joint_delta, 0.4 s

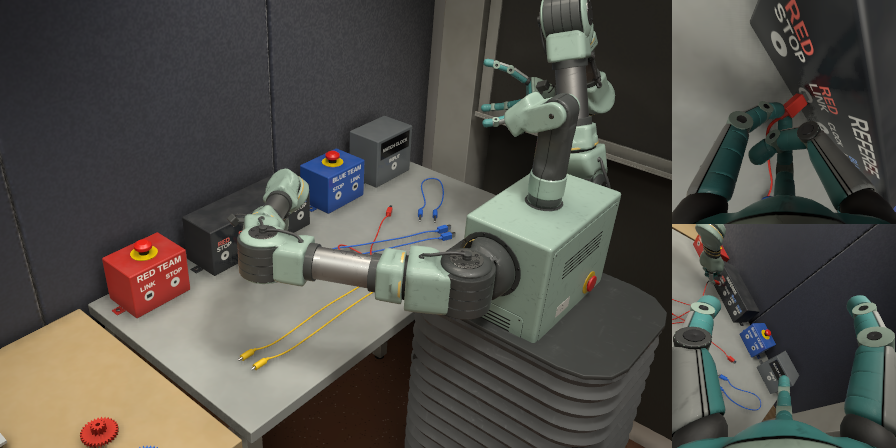R joints 161 4 106 142 26 140 38, 347 -311 386, 82 56 -7, 54 -76 36, 142, tips 0 -82 147, 71 41 147, -71 41 147. L joints 90 33 -94 92 -141 85 40, 653 167 53, 50 0 -87, 87 0 50, 15, tips 0 -28 102, 9 -3 147, -9 -3 147. Torso joints 279. Base. Camera -476 1109 1027, 58 -63 -53, -73 -68 1

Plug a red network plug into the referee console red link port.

R497499503499503502500500 L498484506451512484474491t500500498i496498498m503499499 B500500500
